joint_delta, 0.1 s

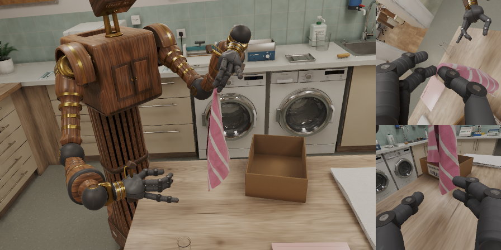R joints 28 24 70 103 -89 10, 629 -213 193, 17 97 -14, 98 -17 0, 46, tips 0 -33 145, 23 30 147, 0 31 146, -23 103 129. L joints 60 -7 83 49 -105 5, 690 3 454, 29 -79 -54, -75 17 -64, 0, tips 0 8 144, 23 -25 147, 0 -9 145, -23 -103 128. Torso joints 821. Camera 1355 -665 827, -69 55 -47, 65 75 -9

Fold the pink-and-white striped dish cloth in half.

R500500500500500500499t500500500i500500500m500500500r500500500 Lt500496499i500500500m500506498r500500500
